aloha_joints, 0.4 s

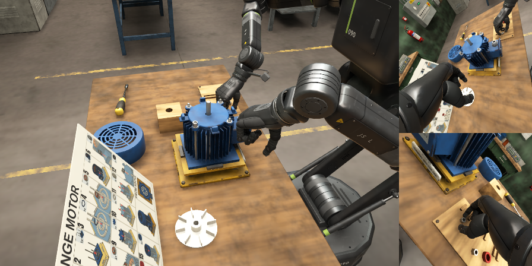R joints 73 48 -107 113 26 -49 72, 431 -143 24, 0 0 -100, 93 37 0, 12, tips 15 28 125, 15 65 126, 6 44 74, -10 40 66, -22 40 59. L joints 50 50 -25 96 82 -87 -27, 495 283 243, 0 0 -100, -57 82 0, 22, tips 15 -21 124, 15 -72 125, 6 -44 74, -10 -40 66, -21 -39 59. Torso joints 306. Base. Camera 720 756 702, -15 -76 -64, -98 20 -1
[0.877, 0.866, -0.440, 1.667, 1.431, -1.525, -0.472, 0.23, 0.015, -0.021, 0.124, 0.015, -0.072, 0.125, 0.006, -0.044, 0.074, -0.010, -0.040, 0.066, -0.021, -0.039, 0.059, 1.269, 0.835, -1.872, 1.973, 0.448, -0.853, 1.261, 0.12, 0.015, 0.028, 0.125, 0.015, 0.065, 0.126, 0.006, 0.044, 0.074, -0.010, 0.040, 0.066, -0.022, 0.040, 0.059, 0.306, 0.000, 0.000, 0.000]

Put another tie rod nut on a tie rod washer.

[0.877, 0.866, -0.440, 1.667, 1.431, -1.525, -0.472, 0.23, 0.015, -0.021, 0.124, 0.015, -0.073, 0.125, 0.006, -0.044, 0.075, -0.010, -0.040, 0.066, -0.021, -0.039, 0.059, 1.268, 0.835, -1.872, 1.972, 0.447, -0.852, 1.261, 0.00, 0.015, 0.035, 0.125, 0.016, 0.056, 0.126, 0.006, 0.044, 0.073, -0.010, 0.041, 0.065, -0.021, 0.040, 0.058, 0.306, 0.000, 0.000, 0.000]
